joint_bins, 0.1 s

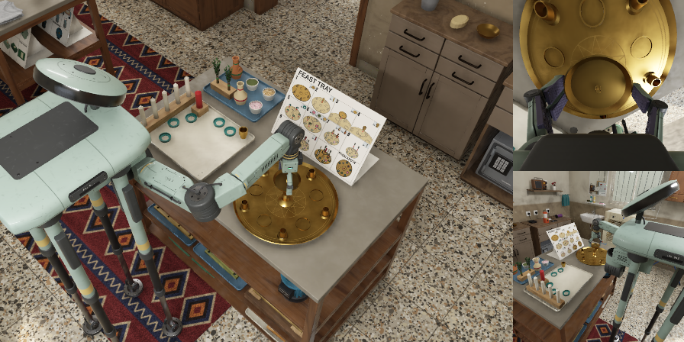R joints 94 102 -81 91 -78 99 -140, 590 -394 931, 0 0 -100, -65 -76 0, 101. Torso joints 616. Base. Camera -315 -1086 2377, 46 43 -78, 69 -73 1

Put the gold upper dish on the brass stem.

128 128 128 128 128 128 128 246 128 128 128 128
